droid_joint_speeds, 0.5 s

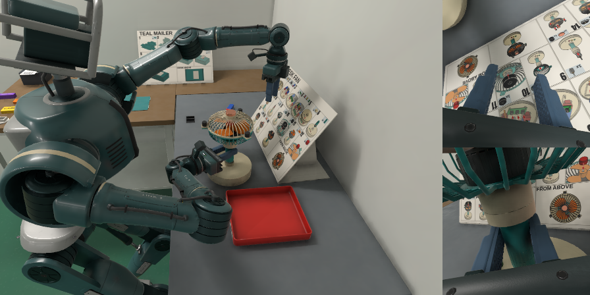R joints 76 7 -114 112 -26 -81 -72, 443 125 100, 86 51 0, 51 -86 0, 29. L joints 115 23 -116 45 117 -96 161, 606 260 231, 0 0 -100, 60 80 0, 43. Torso joints 305. Base. Camera 332 -642 673, 8 80 -59, 100 -10 1

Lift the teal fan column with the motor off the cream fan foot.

[0.23, 0.31, -0.15, 0.02, -0.42, 0.87, 0.44, 1.00, 0.00, 0.00, 0.00, 0.00, 0.00, 0.00, 0.00, 0.61, -0.001, 0.000, 0.000, 0.000]
